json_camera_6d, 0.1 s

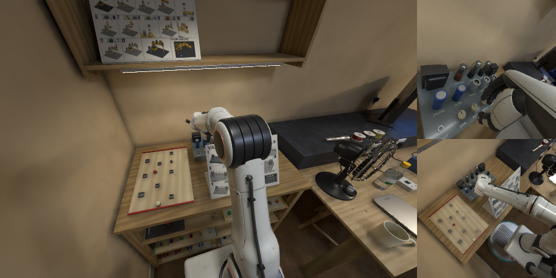R 32 36 937, 0 76 65, 67 -49 56, 31, tips 21 40 177, 33 92 178, 9 92 178, -14 57 94, -30 56 85. Base. Camera 1545, 0 -79 -61
{"arm": {"position": [0.032, 0.036, 0.937], "rotation": [-0.743, -0.436, 0.508, 0.669, -0.487, 0.561], "gripper": 0.031, "thumb": [0.021, 0.040, 0.177], "index": [0.033, 0.092, 0.178], "middle": [0.009, 0.092, 0.178], "ring": [-0.014, 0.057, 0.094], "little": [-0.030, 0.056, 0.085]}, "base": [0.000, 0.000, 0.000]}

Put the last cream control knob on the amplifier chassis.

{"arm": {"position": [-0.010, 0.041, 0.923], "rotation": [-0.741, -0.439, 0.508, 0.672, -0.478, 0.566], "gripper": 0.031, "thumb": [0.021, 0.041, 0.177], "index": [0.033, 0.092, 0.178], "middle": [0.009, 0.092, 0.178], "ring": [-0.014, 0.057, 0.094], "little": [-0.030, 0.056, 0.085]}, "base": [0.000, 0.000, 0.000]}
